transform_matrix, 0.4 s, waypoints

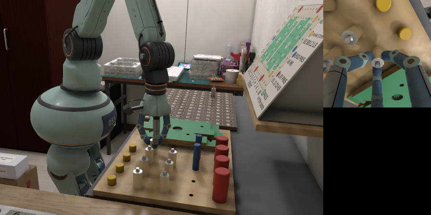R 341 -287 940, 0 0 -100, -31 95 0, 17, tips 0 -16 147, 15 9 147, -14 8 147. Base. Camera 500 -1054 1311, -17 93 -32, 98 19 3
matrix: -0.950 -0.313 -0.002 0.341 -0.313 0.950 0.003 -0.287 0.001 0.004 -1.000 0.940; gripper: 0.017; thumb: 0.000 -0.016 0.147; index: 0.015 0.009 0.147; middle: -0.014 0.008 0.147
base: 0.000 0.000 0.000

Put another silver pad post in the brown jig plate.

gripper: 0.000; thumb: 0.000 0.004 0.134; index: -0.011 -0.007 0.128; middle: 0.013 -0.007 0.127
